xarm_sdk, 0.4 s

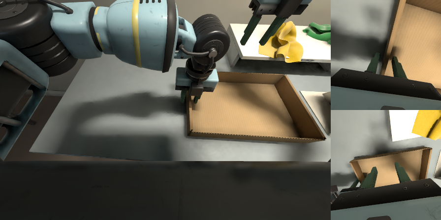R 577 -272 182, 0 0 -100, 0 -100 0, 50. L 454 -85 42, 0 0 -100, -7 -100 0, 35. Base. Head 0 60. Camera 212 0 388, 50 0 -87, 0 -100 0
right.set_servo_cartesian([577.5, -272.1, 182.4, -179.9, 0.0, -0.2])
right.set_gripper_position(385)
left.set_servo_cartesian([453.9, -85.1, 42.0, -179.9, 0.3, -3.9])
left.set_gripper_position(272)
base.move(0.0, 0.0, 0.0)
head.move(0.1, 60.3)

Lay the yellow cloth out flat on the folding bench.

right.set_servo_cartesian([577.4, -272.2, 182.5, -179.9, 0.0, -0.2])
left.set_servo_cartesian([454.4, -74.1, 87.7, -179.9, 0.1, -3.4])
left.set_gripper_position(310)
base.move(-0.2, 0.1, 0.0)
